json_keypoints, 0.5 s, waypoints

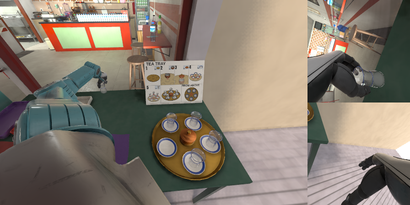R 383 -277 111, 0 0 -100, 100 0 0, 96, tips 15 -12 123, 21 106 124, 4 106 125. L 248 873 110, -24 34 -91, -74 -67 -5, 43, tips 15 -15 125, 21 -73 125, 4 -72 126. Base. Head 52 42. Camera 112 66 573, 46 59 -67, 79 -62 0
{"right": {"points": [383.0, -276.6, 230.9, 325.0, -276.7, 110.8, 441.0, -276.6, 110.9], "thumb": [15.0, -11.9, 123.1], "index": [21.2, 105.6, 124.3], "middle": [4.0, 106.2, 125.3]}, "left": {"points": [276.2, 832.5, 218.9, 224.5, 852.0, 107.9, 271.2, 893.8, 111.2], "thumb": [15.2, -14.8, 124.5], "index": [21.3, -72.8, 125.4], "middle": [3.7, -72.3, 125.6]}, "base": [0.0, 0.0, 0.000], "head": [0.908, 0.733]}

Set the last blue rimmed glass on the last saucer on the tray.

{"right": {"points": [382.9, -276.6, 230.3, 324.9, -276.7, 110.3, 440.9, -276.6, 110.3]}, "left": {"points": [322.5, 639.5, 229.4, 275.8, 659.3, 118.0, 310.9, 693.1, 119.9], "thumb": [16.2, -24.5, 123.8], "index": [21.1, -67.0, 124.3], "middle": [3.9, -67.6, 124.5]}, "base": [0.0, -0.1, 0.000]}
